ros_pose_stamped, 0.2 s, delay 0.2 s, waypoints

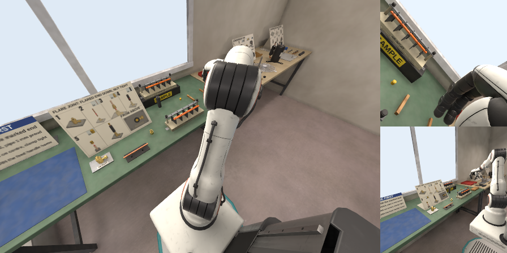R 507 -515 231, 24 -26 -94, 97 3 24, 32, tips 21 39 177, 33 93 178, 9 93 178, -14 57 94, -30 55 85. Base. Head -41 48. Camera 0 103 669, 50 -44 -74, -66 -76 0
pose: {position: {x: 0.5073, y: -0.5153, z: 0.2309}, orientation: {x: 0.698, y: 0.693, z: -0.010, w: 0.180}}
gripper: {position: 0.0324}
thumb: {thumb_x: 0.0210, thumb_y: 0.0395, thumb_z: 0.1768}
index: {index_x: 0.0333, index_y: 0.0935, index_z: 0.1783}
middle: {middle_x: 0.0088, middle_y: 0.0929, middle_z: 0.1776}
ring: {ring_x: -0.0142, ring_y: 0.0568, ring_z: 0.0938}
little: {little_x: -0.0301, little_y: 0.0552, little_z: 0.0848}
base: {forward: 0.0000, left: 0.0000, turn_left: 0.000}
head: {pan: -0.714, tilt: 0.839}

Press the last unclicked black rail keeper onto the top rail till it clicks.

finished: true
